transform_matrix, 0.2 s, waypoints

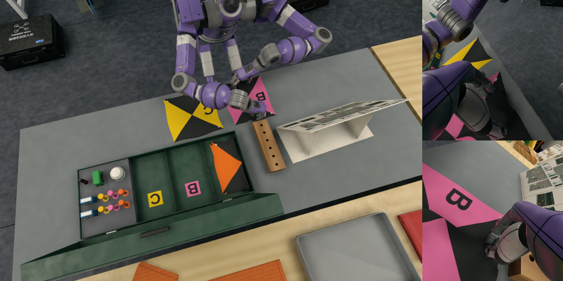R 564 3 15, 0 1 -100, 7 100 1, 0, tips 16 42 122, 21 56 124, 4 58 124, -13 54 122. L 376 -5 28, 0 -4 -100, 3 100 -4, 62, tips 15 -8 125, 21 -85 125, 4 -85 125, -12 -86 122. Base. Camera 1042 -327 1022, -37 8 -93, 26 96 -2
right matrix: -0.998 0.067 0.000 0.564 0.067 0.998 0.007 0.003 0.000 0.007 -1.000 0.015; gripper: 0.000; thumb: 0.016 0.042 0.122; index: 0.021 0.056 0.124; middle: 0.004 0.058 0.124; ring: -0.013 0.054 0.122
left matrix: -1.000 0.027 -0.003 0.376 0.027 0.999 -0.040 -0.005 0.002 -0.040 -0.999 0.028; gripper: 0.062; thumb: 0.015 -0.008 0.125; index: 0.021 -0.085 0.125; middle: 0.004 -0.085 0.125; ring: -0.012 -0.086 0.122
base: 0.000 0.000 0.000

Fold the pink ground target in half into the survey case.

right matrix: -0.998 0.067 0.000 0.564 0.067 0.998 0.007 0.003 0.000 0.007 -1.000 0.014; thumb: 0.016 0.043 0.122; index: 0.021 0.055 0.124; middle: 0.004 0.059 0.125; ring: -0.013 0.055 0.122
left matrix: -1.000 0.027 -0.002 0.377 0.027 0.999 -0.041 -0.006 0.001 -0.041 -0.999 0.021; gripper: 0.061; thumb: 0.015 -0.008 0.124
